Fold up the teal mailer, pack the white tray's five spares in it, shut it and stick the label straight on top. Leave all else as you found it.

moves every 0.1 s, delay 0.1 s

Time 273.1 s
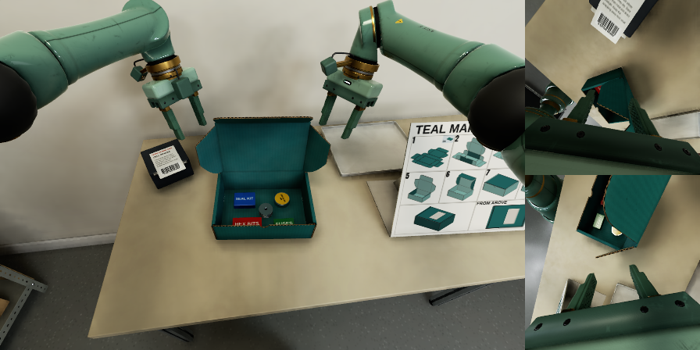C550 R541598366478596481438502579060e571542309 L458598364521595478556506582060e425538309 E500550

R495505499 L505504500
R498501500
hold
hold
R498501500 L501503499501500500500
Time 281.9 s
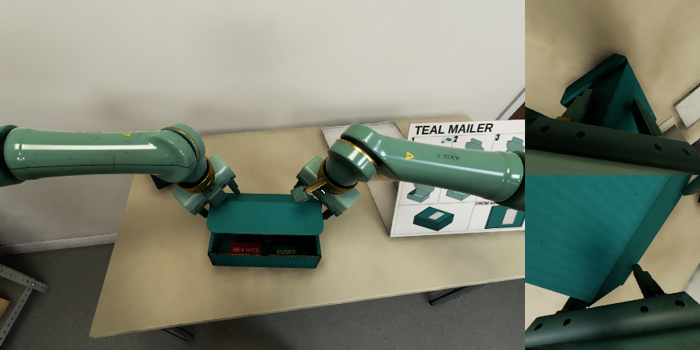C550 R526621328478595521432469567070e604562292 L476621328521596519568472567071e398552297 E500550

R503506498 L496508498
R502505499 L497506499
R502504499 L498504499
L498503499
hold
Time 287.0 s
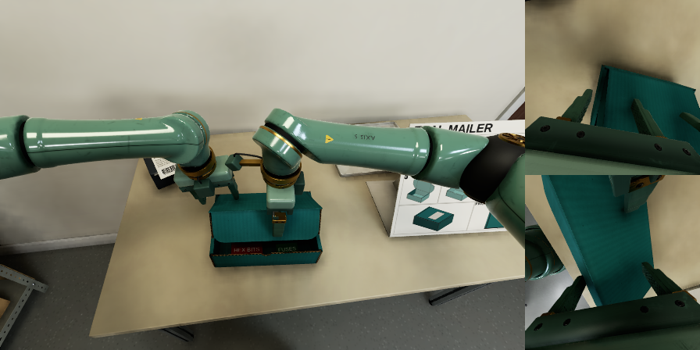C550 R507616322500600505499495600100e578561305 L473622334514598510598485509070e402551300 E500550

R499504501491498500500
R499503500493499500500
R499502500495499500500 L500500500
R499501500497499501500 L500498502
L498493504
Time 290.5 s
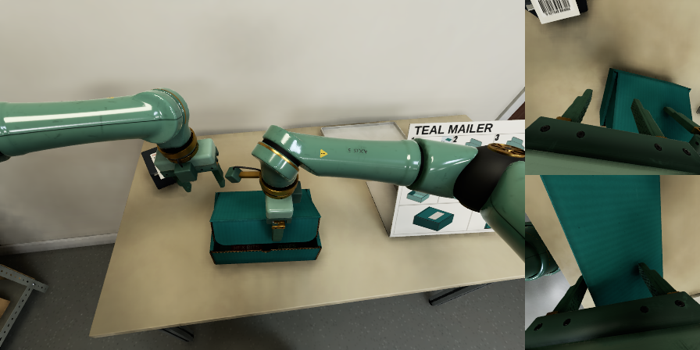C550 R507623321500600508496492600089e577564304 L465614337514599510599485508070e396546297 E500550

R500503499502500500500
R500504498503499500500
R500505498503499500500
R501506499504500500500
R501506499504500501500
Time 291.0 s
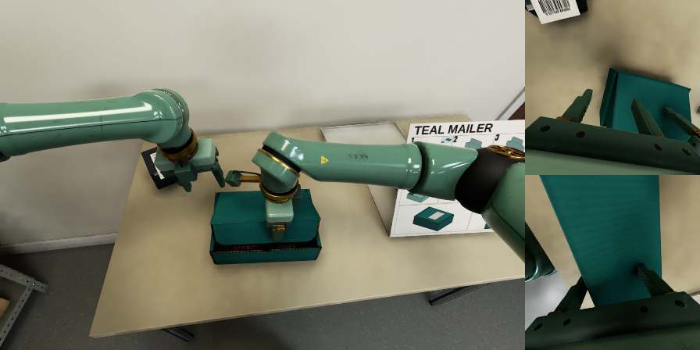C550 R507624321500599512495488599086e578565303 L465614337514599510599485508070e396546297 E500550

R501506499504500501500
R500506498504500500500
R500506498504500500500
R500506498503500500500
R500506498503500500500
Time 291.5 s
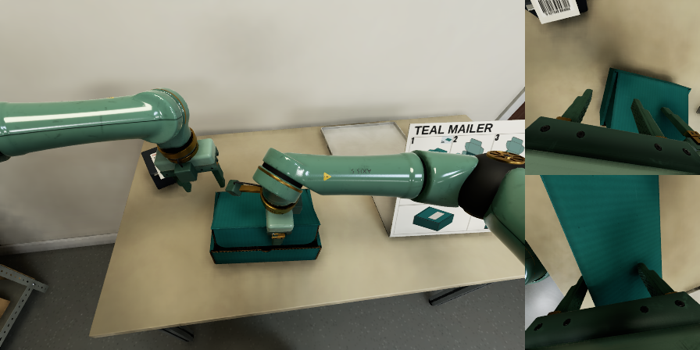C550 R507627320499598521496479598086e579567302 L465614337514599510599485508070e396546297 E500550

R500506499504500500500
R499505499
hold
hold
R500502499499500500510
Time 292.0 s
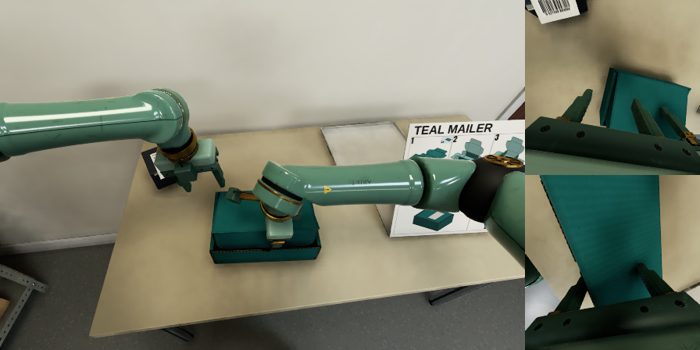C550 R507628320499596527496473596086e579568302 L465614337514599510599485508070e396546297 E500550

R500502497498500500500
R500501495496500500500
R500500495495499500500
R500501496495499500500
R500503497495500500500
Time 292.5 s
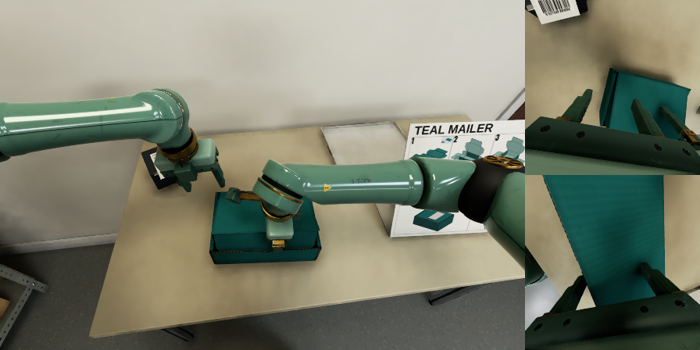C550 R507629319499597522495478597097e579568302 L465614337514599510599485508070e396546297 E500550

R501504497495500500500
R501504497495500499500
R501504497494500499500
R500504497494500500500
R500504498495500500500
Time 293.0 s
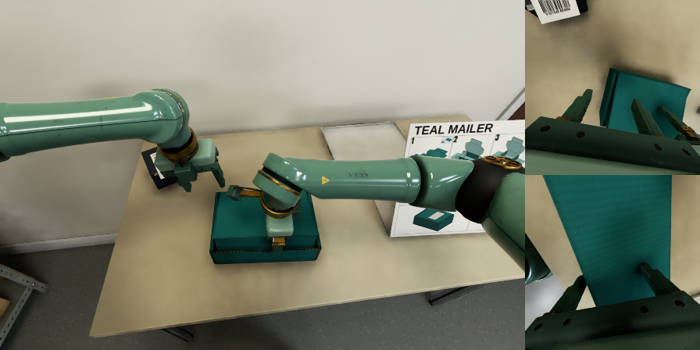C550 R507629318499599516495484599096e579568302 L465614337514599510599485508070e396546297 E500550

R501503498495500500500
R501503498495500499500
R501504498494500499500
R500504498494500500500
R500503498495500500500
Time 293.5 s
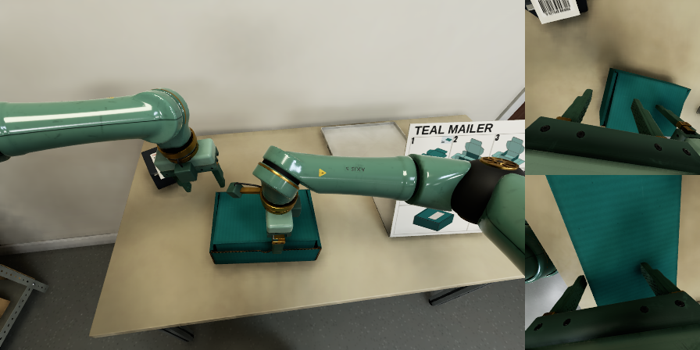C550 R507630318500600507495493600096e578569302 L465614337514599510599485508070e396546297 E500550

R501503499496500499500
R501503499496500499500
R501503499496500500500
hold
hold
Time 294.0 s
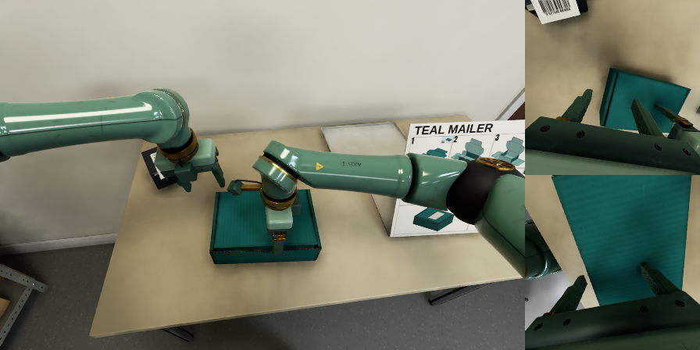C550 R507631318500600500495500600096e577569302 L465614337514599510599485508070e396546297 E500550

hold
hold
R500502499
R500503499
hold
R500503499
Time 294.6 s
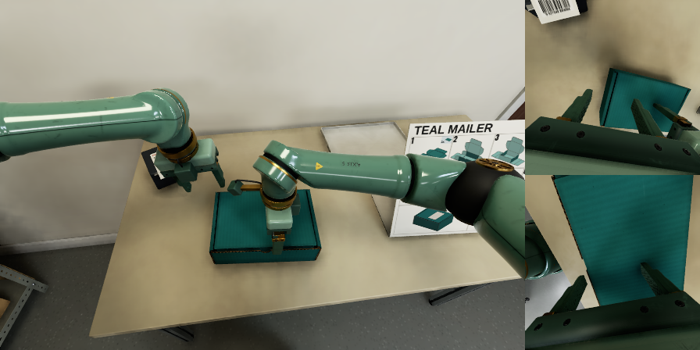C550 R507632318500600500495500600096e577570302 L465614337514599510599485508070e396546297 E500550

hold
hold
R501502499
hold
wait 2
R500502499
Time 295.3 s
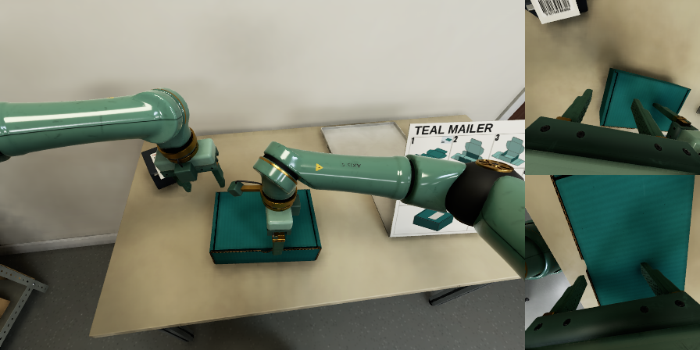C550 R507632318500600500495500600096e577570302 L465614337514599510599485508070e396546297 E500550

hold
hold
R500496499 L497501500503502502460
R501490499 L495502501505504505460
R501483500 L492503502507507508460
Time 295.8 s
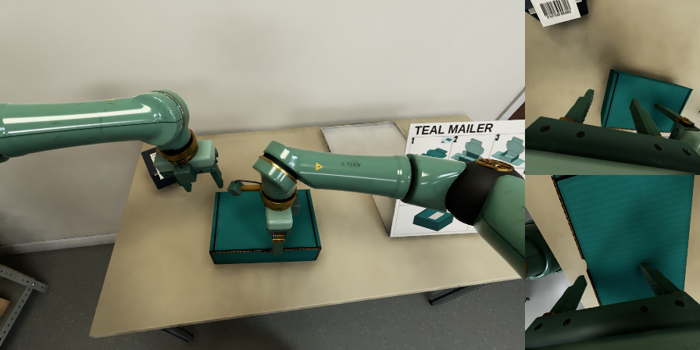C550 R507631317500600500495500600096e577570302 L464614337512598513599487506049e396546297 E500550

R501478501499498500500 L490504503509509510490
R502479503500493500500 L488505503510510511500
R504483505500488500500 L488505503511509511500
R504488507500487500500 L489505502511509511500
R504492507500487500500 L489505502510510511500
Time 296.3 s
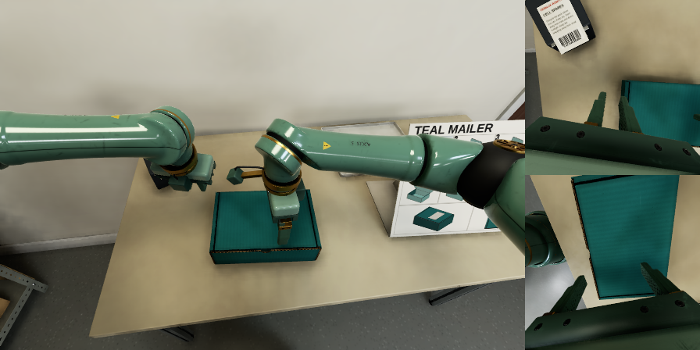C550 R509621319500600499482501598096e578563304 L458617339497595529599507489024e396546297 E500550

R503495506500487500500 L489504503510510511500
R503495506501487500500 L489504504510509511500
R503495506500486500500 L489504504510509510500
R503495506500486500500 L489503504511510511500
R503496506501487500500 L489504503511510511500
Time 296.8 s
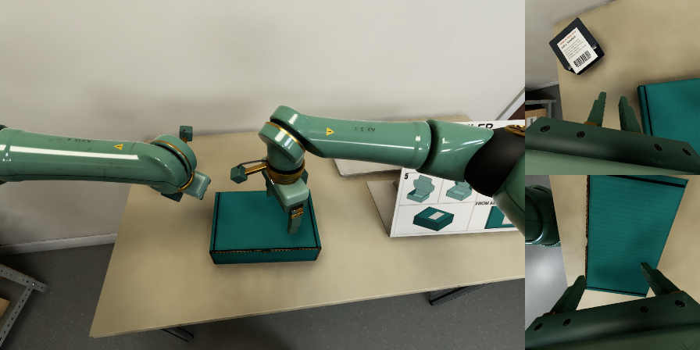C550 R510618323500600499458500591096e579558305 L452619342485586549592530474024e396548296 E500550

R504497506501487500500 L490504502510509511500e499504499
R504496507500487501500 L490504503510509511500
R503496507500487501500 L490503504510510511500
R503496506500487500500 L490502503510510511500
R503495506500487500500 L491502502511510510500
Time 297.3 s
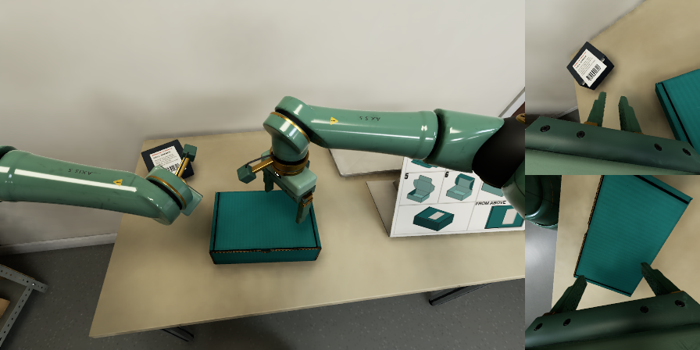C550 R512616327499600500436499577096e580554306 L446620344479571567577554467024e394551295 E500550

R504495506500487500500 L491503502511509510500
R504495506501487500500 L491503503510509511500
R503495506501487501500 L491503503510510511500
R503495506500486501500 L491503503511510511500
R503496506500487500500 L491502502511509511500e493511491
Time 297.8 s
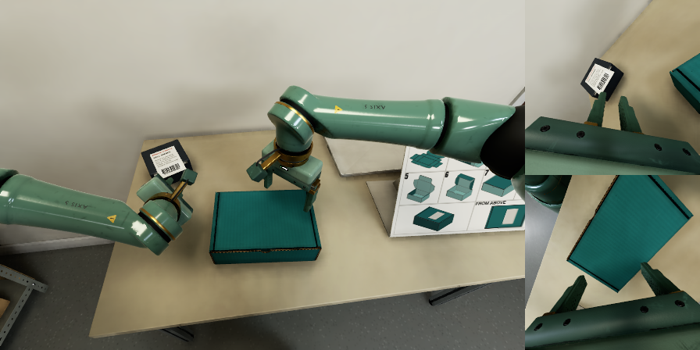C550 R515614331498600500417498556096e581550307 L441622346481550585555577467024e392556292 E500550

R504496507501487500500 L491502502510509510500e491513488
R504496507501487500500 L490502502510510510500e490512488
R503495506500487500500 L491502502511510511500e491511488
R503495506500487500500 L492503502510510511500e492511488
R503495506500487500500 L492502502510510511500
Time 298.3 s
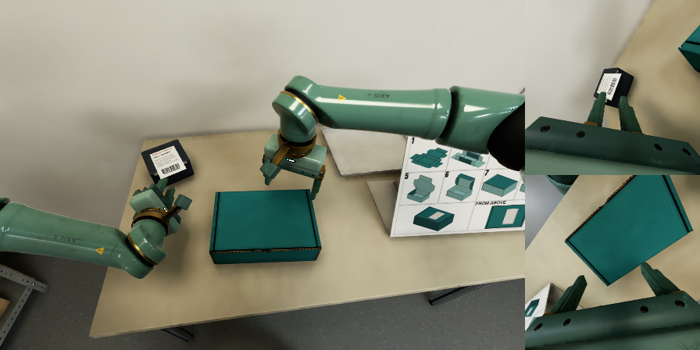C550 R516611335498600500406498533096e581546307 L437623348490529595533591476024e388562285 E500550

R504497506500487500500 L492503501511510510500e494509490
R504496507501486501500 L492504503511509510500e494511488
R504496507501487501500 L493507505510509511500e497512491
R503496506500487500500 L494509507510509511500
R503496506500488500500 L496514511508506507500e506514498
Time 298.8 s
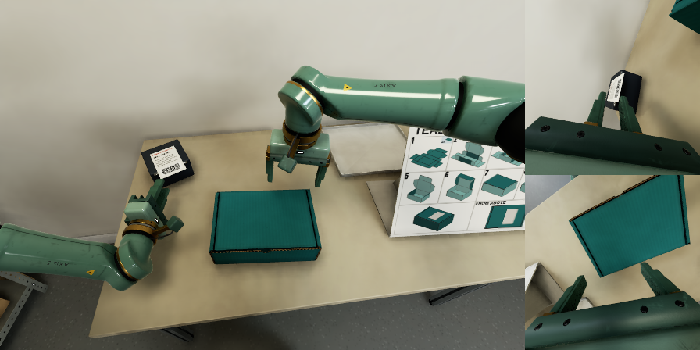C550 R518610339497600500401497511096e582544307 L433625350502511599512599489024e386566282 E500550

R502496506500489500500 L499516515505503504500
R503497504500492500500 L500514513
R502497502500494500500 L501510510501500501500
R501498501 L500505505
hold
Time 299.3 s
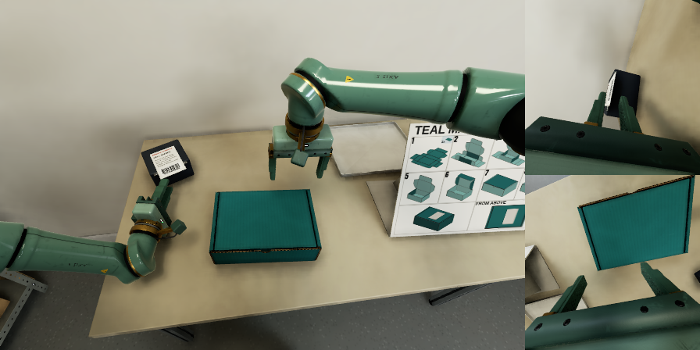C550 R519608341497600499400497494096e581542307 L433632356506504600505600496024e391573282 E500550

hold
hold
L502499505
L503499511
L503500515
L502500518
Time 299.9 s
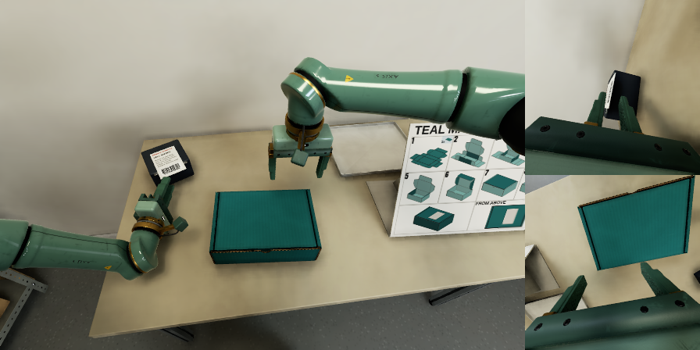C550 R519608341497600500400497494096e581542307 L434632358506504600505600496024e392573284 E500550

L501500518
L501500516501500501500
L501500512
L501500507
L500499503
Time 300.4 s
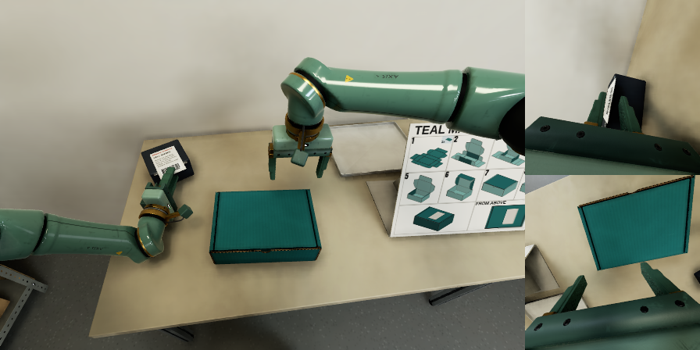C550 R519608341497600500400497494096e581541307 L434632367506503600504600497024e397574287 E500550

hold
L500500500
hold
L500500499500500500476
hold
hold
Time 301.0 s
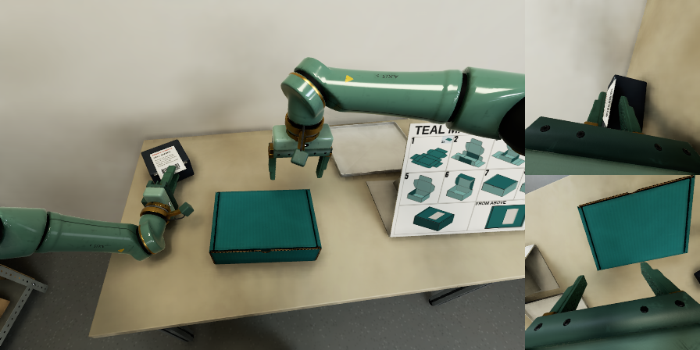C550 R519608341497600500400497494096e581542307 L434633368506503600504600497016e397574287 E500550

hold
hold
hold
hold
L500502500
L500500500
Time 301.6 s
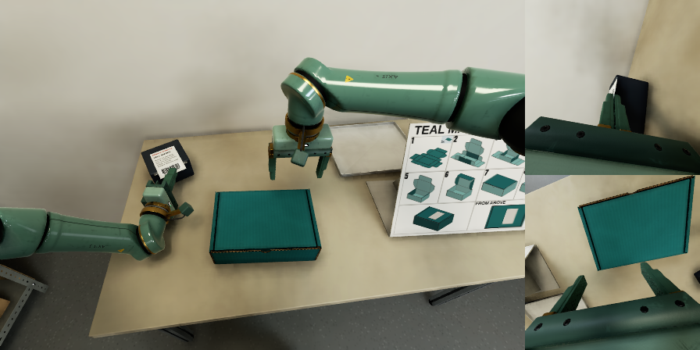C550 R519608341497600500400497494096e581542307 L434632369506502600504600498000e397574287 E500550

L500498499
L500497499
L501495498
L501494498e499494502
L502495498
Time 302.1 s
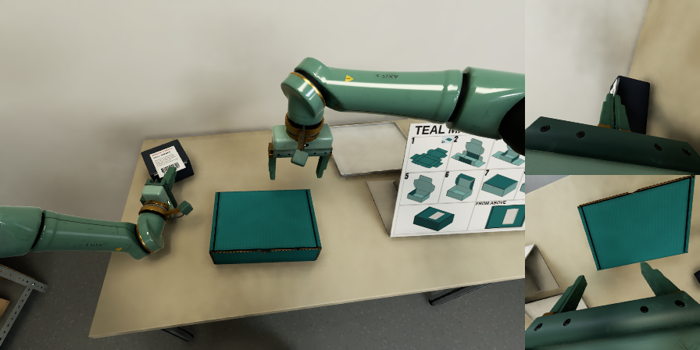C550 R519608341497600499400497494096e581542307 L435630368506503600504600497000e396573287 E500550

L502494498
L501495498
L500495498
L501495498
L501495498
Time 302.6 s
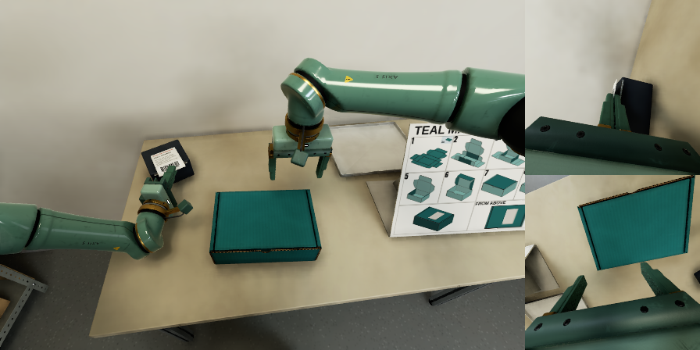C550 R519608341497600500400497494096e581542307 L435628367506503600504600497000e395571287 E500550

L501495499
L501495499
L501496499
L500497499
hold
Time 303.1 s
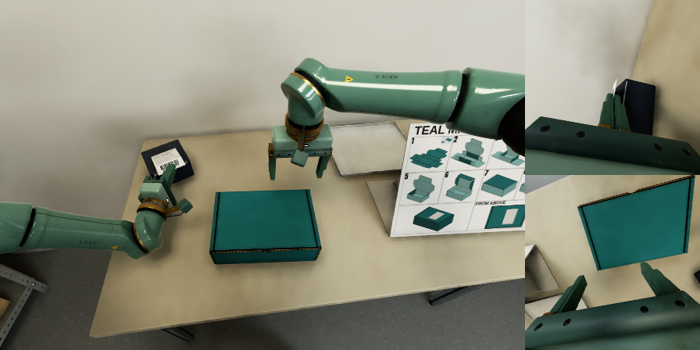C550 R519608341497600500400497494096e581542307 L436626367506503600504600497000e394570287 E500550

hold
hold
L503493497500501500500
L505487494500502500500
L508481491500503500500
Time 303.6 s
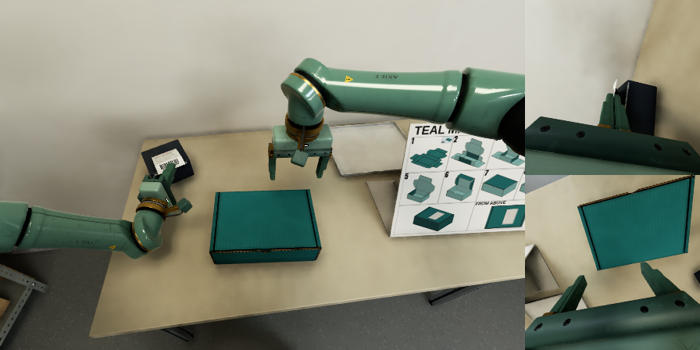C550 R519608341497600499400497494096e581542307 L436624366507503600504600497000e393569287 E500550

L512477488500504500500e490485499
L514477485500504500500
L517481483500505500500
L520487482501505500500e493502493
L523492480501505500500
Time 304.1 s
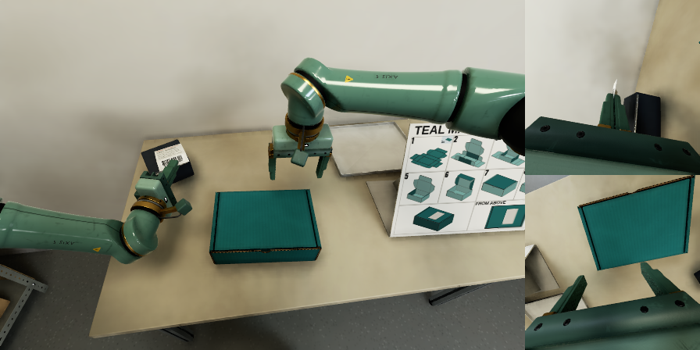C550 R519608341497600499400497494096e581542307 L444613358514504599504600496000e388562285 E500550

L524496479500505500500
L524498479500505499500
L524499479500505499500
L525499479500505500500
L525500479500505500500e509507504
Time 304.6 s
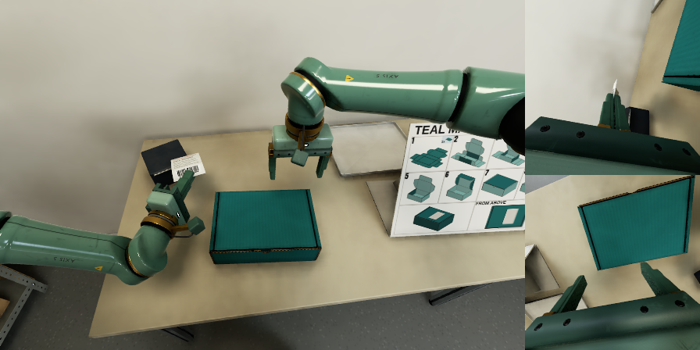C550 R519608341497600500400497494096e581541307 L457611347523504597504600495000e388566284 E500550

L524500479500505500500
L524500479500505500500
L524499479500505500500
L524498480500505500500
L525498480500505500500e512508505
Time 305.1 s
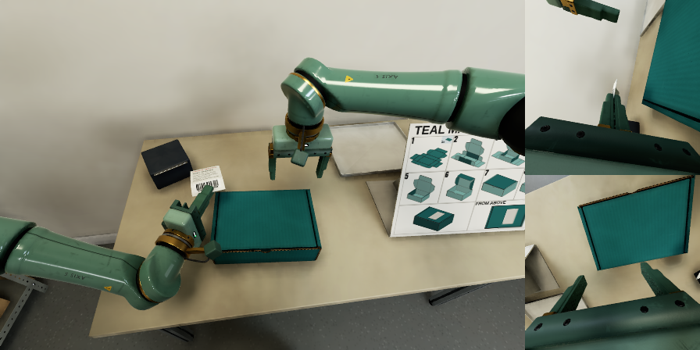C550 R519608341497600500400497494096e581542307 L470611336532504595503600494000e392570285 E500550

L524498480500505500500
L524499480500505499500
L525500480500505499500
L526500481500505500500e517510505
L527503484500505500500
